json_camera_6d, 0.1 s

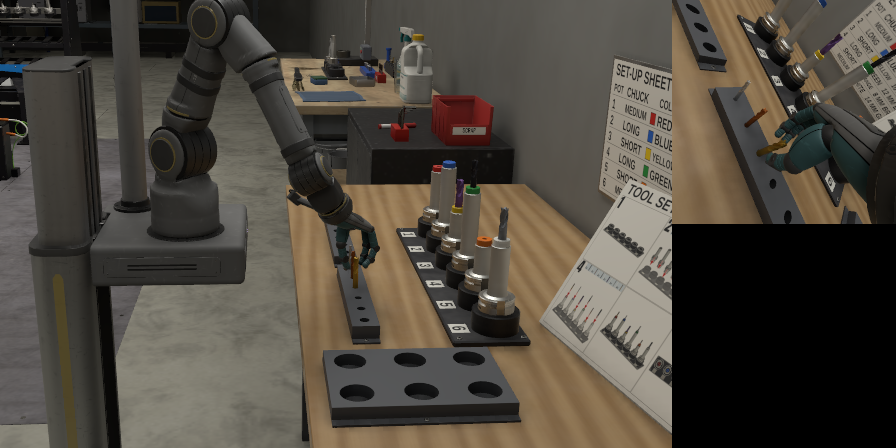R 37 73 1549, -1 95 31, 86 -15 49, 24, tips 13 21 104, 20 58 105, 6 58 106. Base. Camera 616, 2 -95 -30
{"arm": {"position": [0.037, 0.073, 1.549], "rotation": [-0.514, -0.270, 0.814, 0.858, -0.145, 0.493], "gripper": 0.024, "thumb": [0.013, 0.021, 0.104], "index": [0.020, 0.058, 0.105], "middle": [0.006, 0.058, 0.106]}, "base": [0.000, 0.000, 0.000]}

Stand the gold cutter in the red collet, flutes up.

{"arm": {"position": [0.036, 0.092, 1.555], "rotation": [-0.514, -0.268, 0.815, 0.857, -0.146, 0.494], "gripper": 0.024, "thumb": [0.013, 0.020, 0.104], "index": [0.020, 0.058, 0.105], "middle": [0.006, 0.058, 0.106]}, "base": [0.000, 0.000, 0.000]}
